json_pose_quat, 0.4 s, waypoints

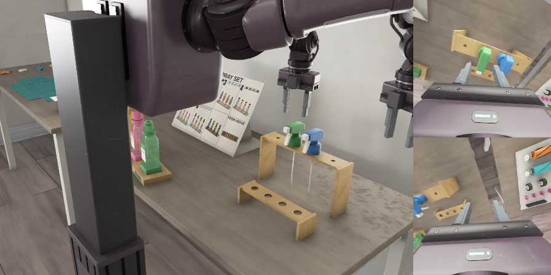R 475 -348 311, -1 0 -100, -27 -96 0, 50. L 520 -12 275, -1 0 -100, 23 -97 -1, 50. Base. Camera -404 -725 679, 58 71 -40, 77 -63 0
{"right": {"position": [0.475, -0.348, 0.311], "rotation": [0.001, -0.991, 0.135, 0.004], "gripper": 0.050}, "left": {"position": [0.520, -0.012, 0.275], "rotation": [0.002, -0.993, -0.118, 0.004], "gripper": 0.050}, "base": [0.000, 0.000, 0.000]}

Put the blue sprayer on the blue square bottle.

{"left": {"position": [0.529, -0.082, 0.261], "rotation": [-0.001, -1.000, -0.008, 0.001]}}
